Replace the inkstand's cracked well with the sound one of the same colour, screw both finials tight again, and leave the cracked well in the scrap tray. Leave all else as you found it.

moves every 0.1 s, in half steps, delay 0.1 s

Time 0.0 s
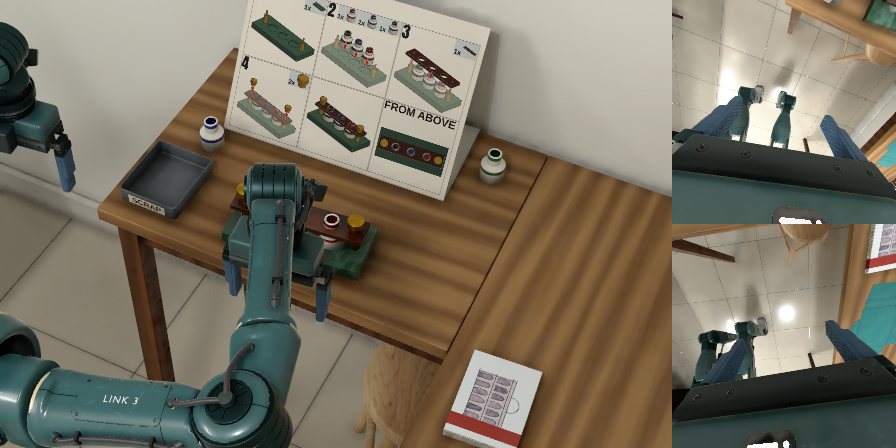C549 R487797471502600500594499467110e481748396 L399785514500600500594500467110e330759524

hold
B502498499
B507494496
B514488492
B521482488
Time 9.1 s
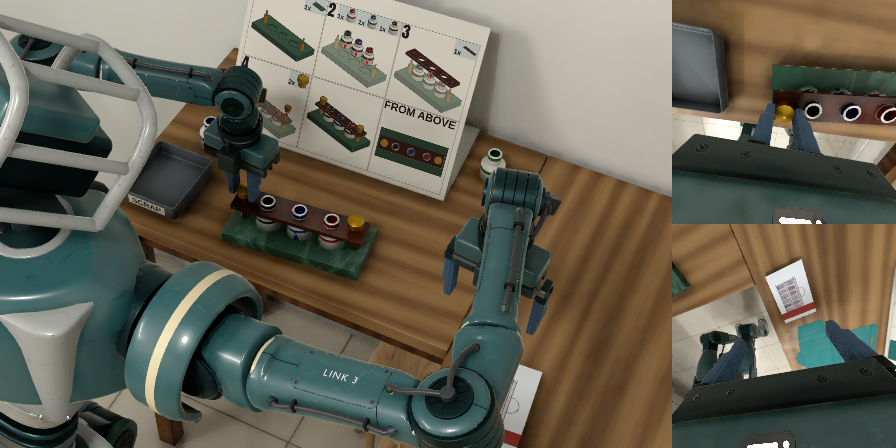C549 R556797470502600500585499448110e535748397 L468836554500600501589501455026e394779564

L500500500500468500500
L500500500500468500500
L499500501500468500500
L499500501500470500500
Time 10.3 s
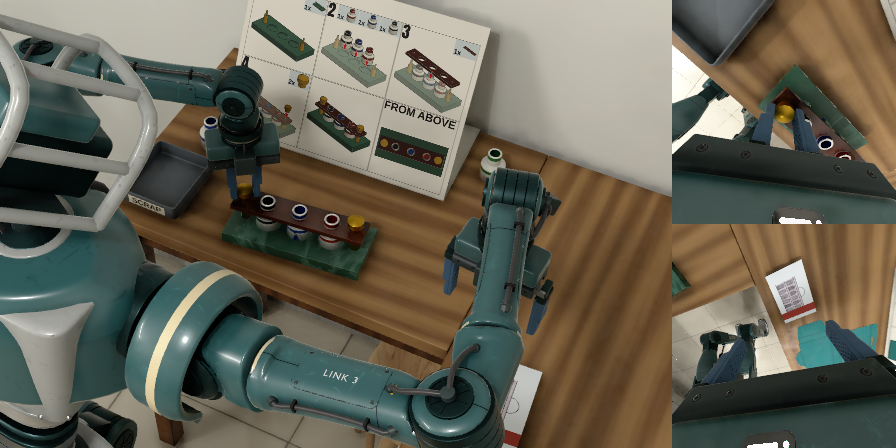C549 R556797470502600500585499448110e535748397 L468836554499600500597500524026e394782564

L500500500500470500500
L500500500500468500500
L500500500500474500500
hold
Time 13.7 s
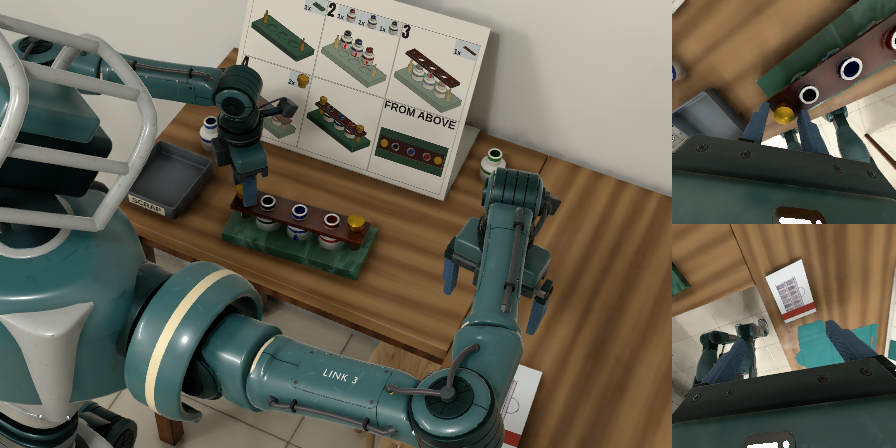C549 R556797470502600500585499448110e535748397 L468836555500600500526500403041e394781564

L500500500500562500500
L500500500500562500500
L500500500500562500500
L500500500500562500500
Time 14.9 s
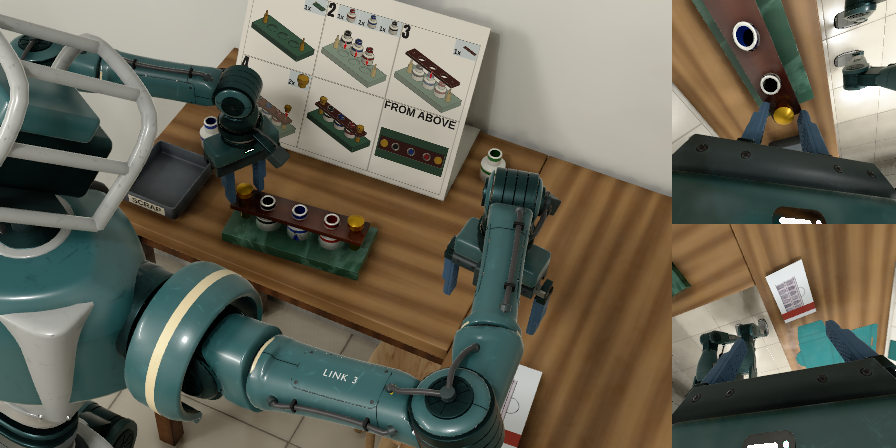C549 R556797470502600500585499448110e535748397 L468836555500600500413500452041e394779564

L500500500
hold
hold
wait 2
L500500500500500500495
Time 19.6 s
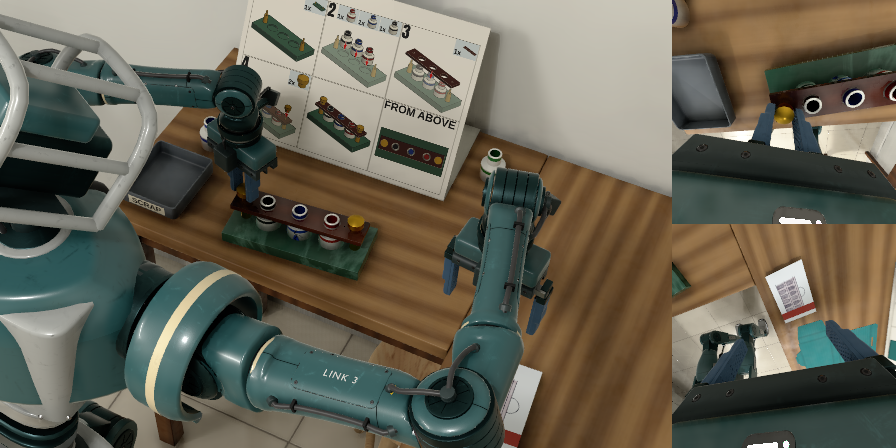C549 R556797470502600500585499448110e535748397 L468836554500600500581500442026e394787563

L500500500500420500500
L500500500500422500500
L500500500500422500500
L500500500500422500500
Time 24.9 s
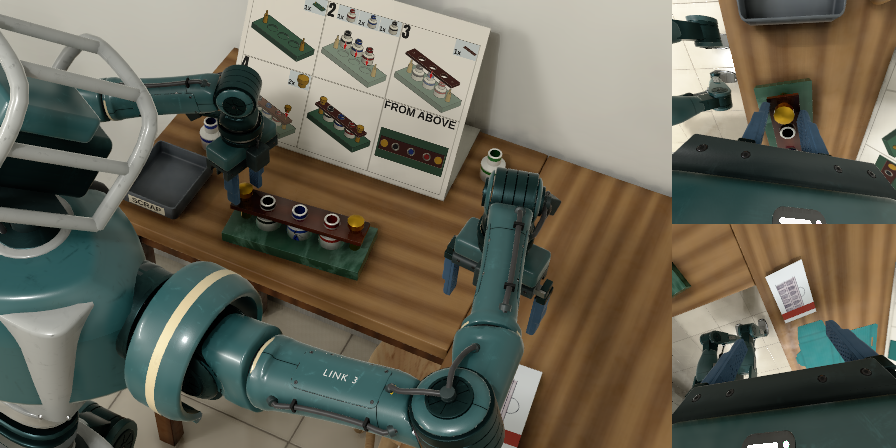C549 R556797470502600500585499448110e535748397 L469836554500600500566500575040e395796560

L500500500500534500500
L500500500500554500500
L499500501500562500500
L499500501500562500500
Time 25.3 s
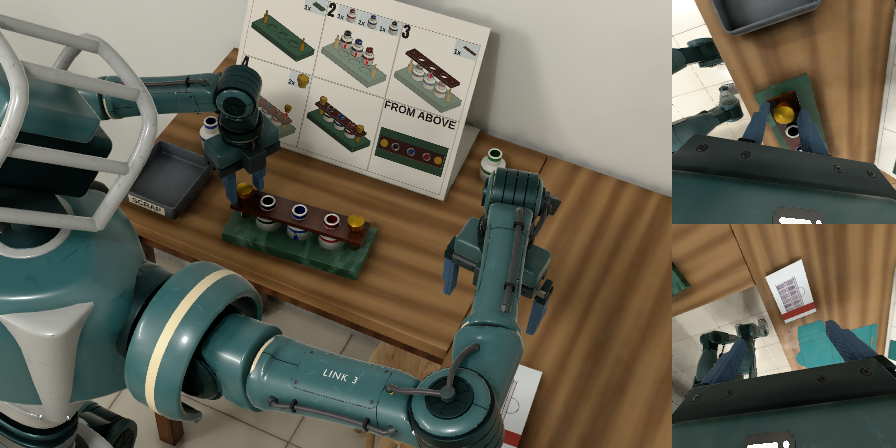C549 R556797470502600500585499448110e535748397 L468836554500600500587500549040e394794560

L500500500500562500500
L500500500500562500500
L499500501500562500500
L499500501500562500500
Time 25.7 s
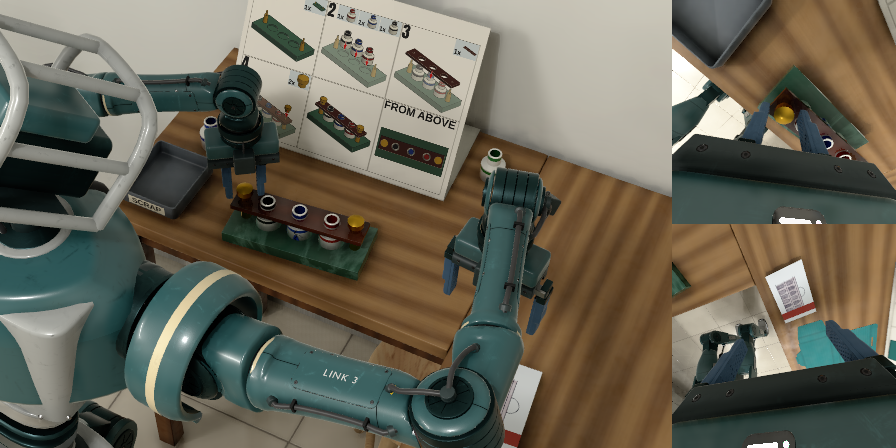C549 R556797470502600500585499448110e535748397 L468836554500600500600500504040e394793561

L500500500500562500500
L500500500500562500500
L501500501500562500500
L501500501500562500500
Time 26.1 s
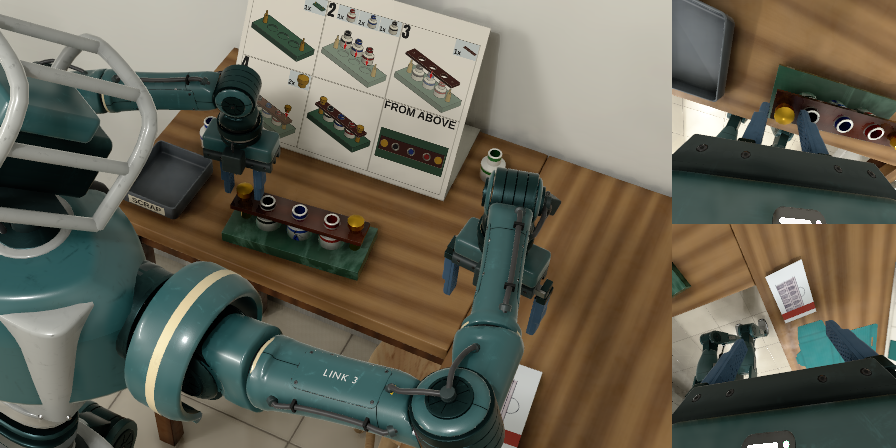C549 R556797470502600500585499448110e535748397 L468836555500600500591500459040e394791561

L501500499500562500500
L500500497500562500500
L499500499500564500500
L500500500500562500500
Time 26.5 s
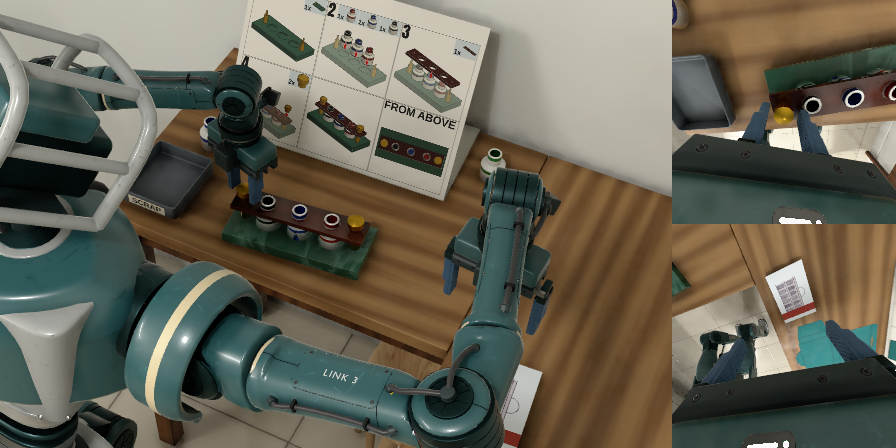C549 R556797470502600500585499448110e535748397 L468836554500600500563500422040e394789562

L500500500500562500500
L500500500500562500500
L500500500500562500500
L500500500500562500500
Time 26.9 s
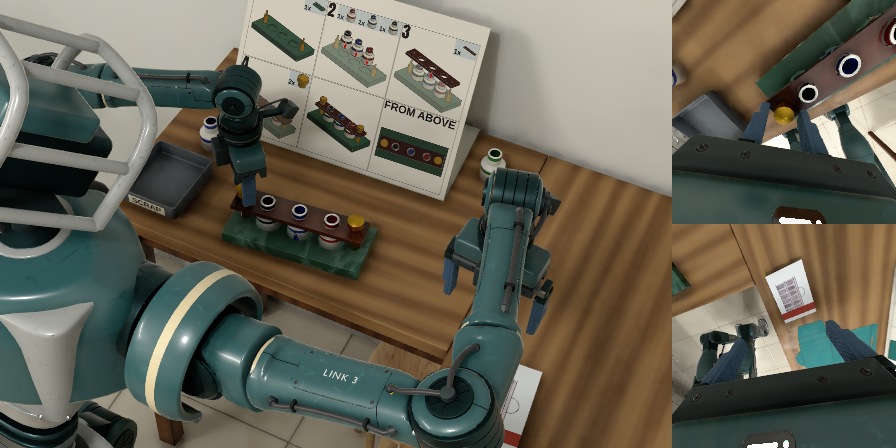C549 R556797470502600500585499448110e535748397 L468836555501600500522500402040e394788562

L500500500500562500500
L501500501500562500500
L501500501500564500500
L500500500500564500500
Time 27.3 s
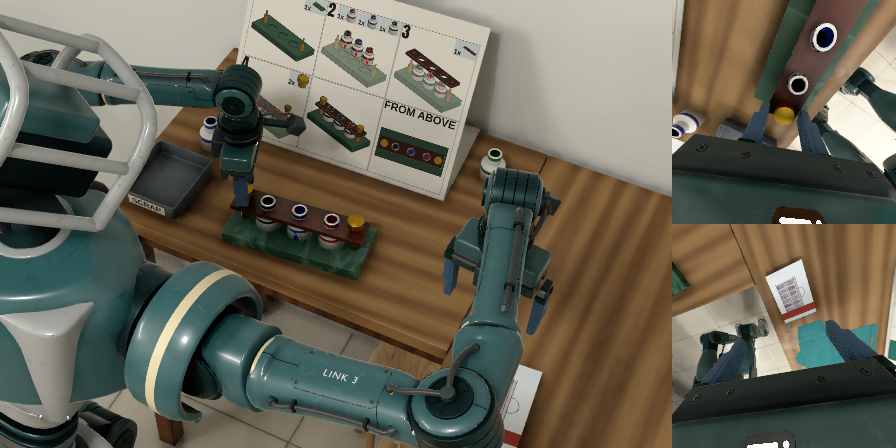C549 R556797470502600500585499448110e535748397 L468836555501600500476500403040e394787563

L499500499500562500500
L500498500500562500500
L500498500500552500500
L500500500500528500500
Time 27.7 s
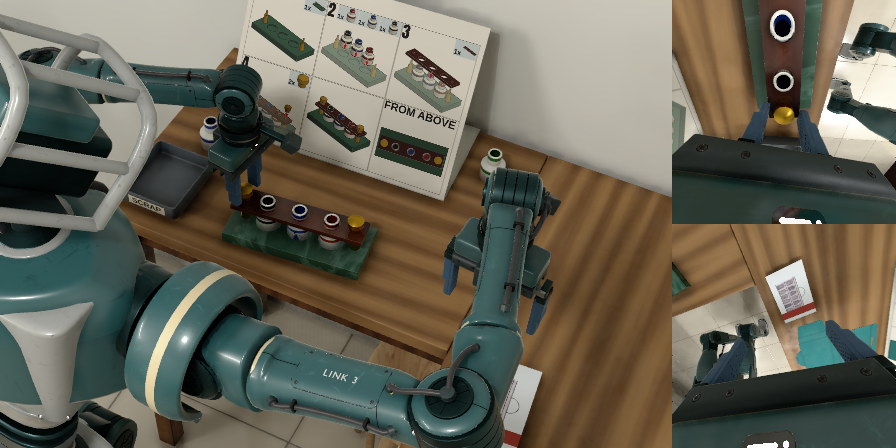C549 R556797470502600500585499448110e535748397 L468836555500600499435500424040e394786563

hold
hold
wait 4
L499500499500500500495
hold
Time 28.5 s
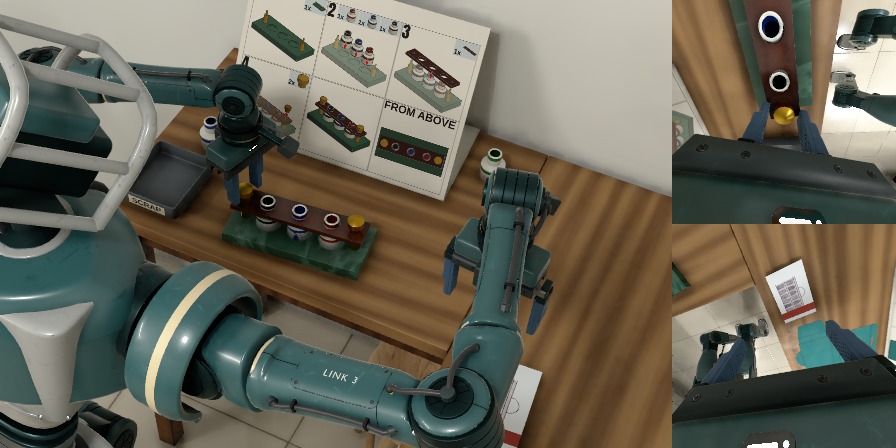C549 R556797470502600500585499448110e535748397 L468836555500600500434500425039e394786563

L500500500
L501500501500500500495
L500500500
L500500500500500500495
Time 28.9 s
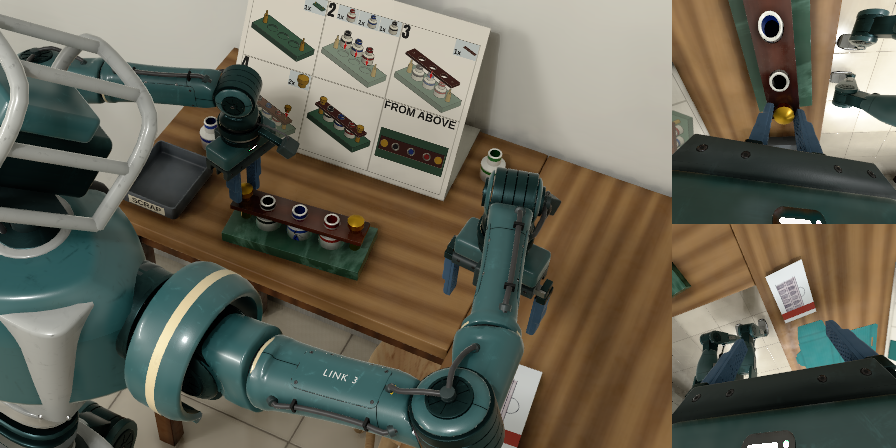C549 R556797470502600500585499448110e535748397 L468836555500600499434500425030e394786563

hold
L500500500500500500495
hold
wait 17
L500500500500488500500
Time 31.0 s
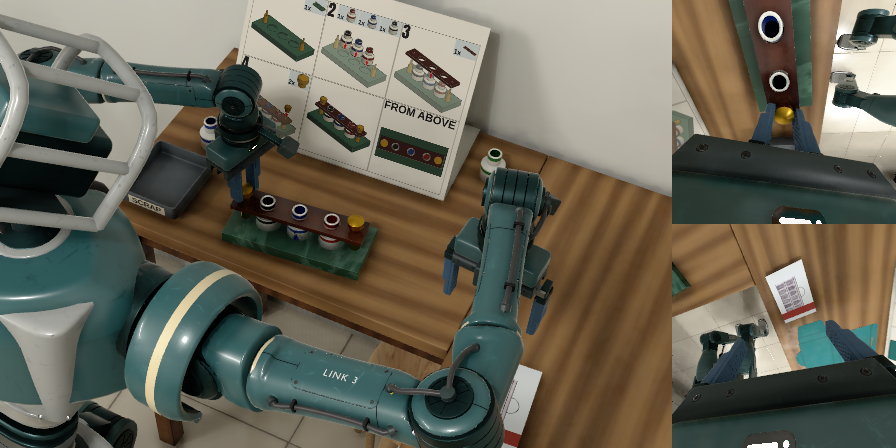C549 R556797470502600500585499448110e535748397 L468836555501600500434500425026e394786563

L500500500500458500500
L500500500500434500500
L500500500500424500500
L500500500500422500500
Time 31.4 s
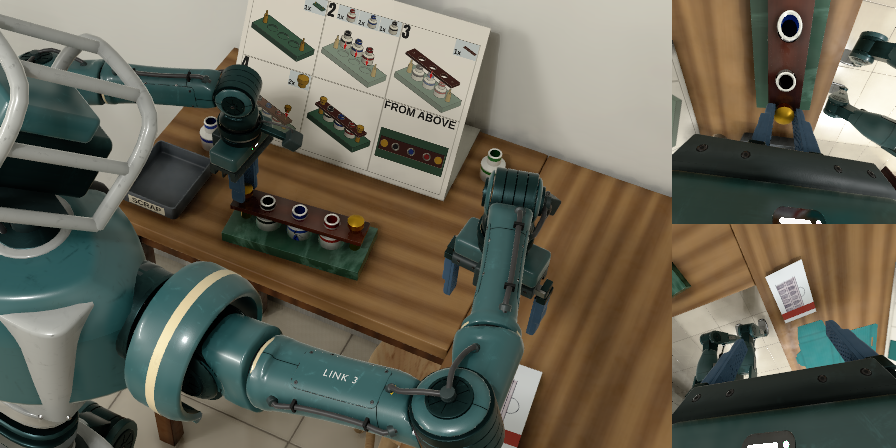C549 R556797470502600500585499448110e535748397 L468836555501600500463500407026e394788563

L500500500500422500500
L500500500500422500500
L500500500500422500500
L500500500500420500500
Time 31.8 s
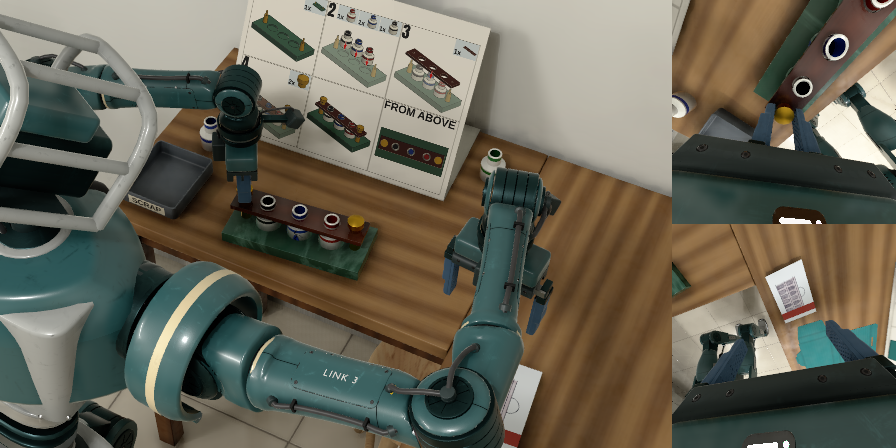C549 R556797470502600500585499448110e535748397 L468836555501600500520500402026e394790562

L500500500500420500500
L500500500500422500500
L500500500500422500500
L500500500500434500500
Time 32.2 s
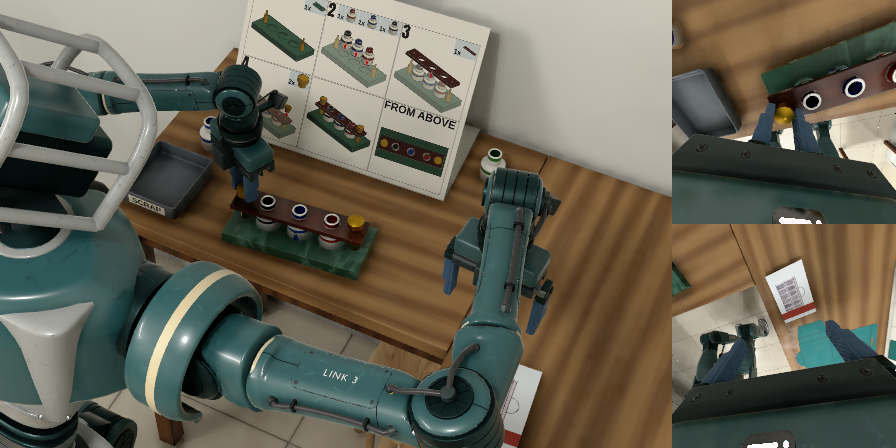C549 R556797470502600500585499448110e535748397 L468836554500600501571500429026e394793560

L500500500500464500500
hold
hold
hold
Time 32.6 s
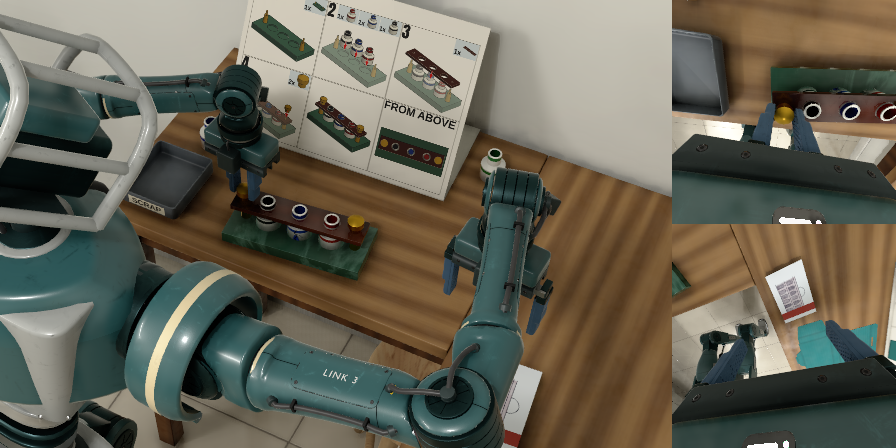C549 R556797470502600500585499448110e535748397 L468836554500600501585500448026e394794560

hold
L500498500
hold
L500496500
hold
L500500500
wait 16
L500500500500500500514
hold
hold
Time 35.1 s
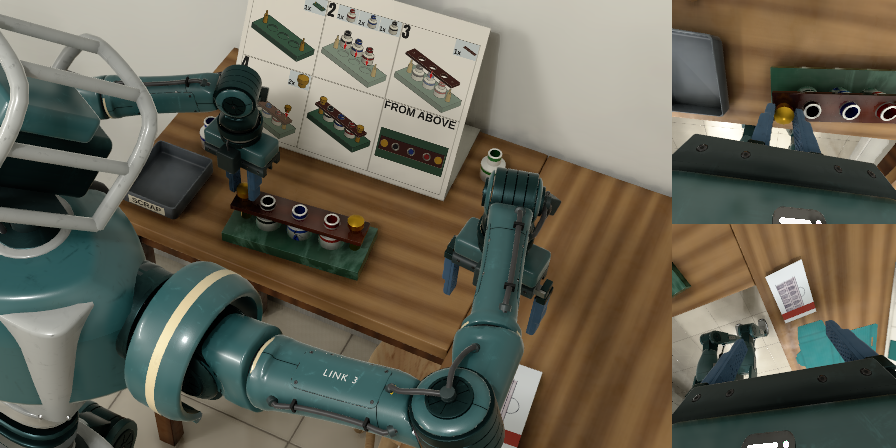C549 R556797470502600500585499448110e535748397 L468836554500600501585500448035e394794560

hold
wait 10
L500500500500500500497
hold
L500500500500500500497
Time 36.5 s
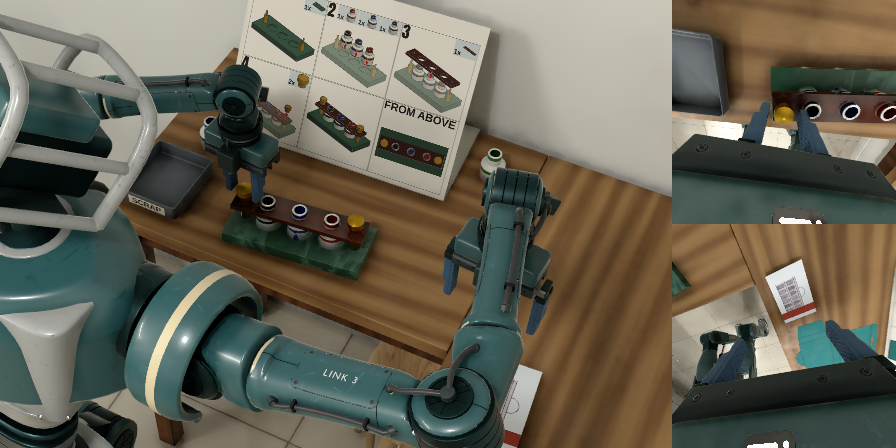C549 R556797470502600500585499448110e535748397 L468836554500600501585500448037e394794560

hold
L500500500500500500497
hold
L500500500500500500497
